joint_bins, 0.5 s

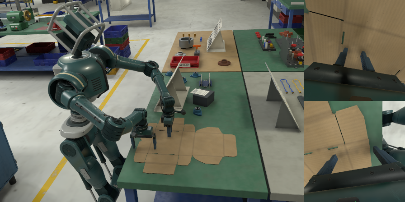R joints 69 28 -104 108 -118 74 -4, 351 -71 26, 2 0 -100, -100 -1 -2, 110. L joints 70 23 -99 82 -106 71 -116, 468 88 17, -1 0 -100, 2 -100 0, 41. Torso joints 456. Base. Camera 748 -1329 986, -23 86 -46, 97 21 -8

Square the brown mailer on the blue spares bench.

126 128 126 129 120 127 132 255 126 126 127 125 127 126 127 94 128 128 128 128
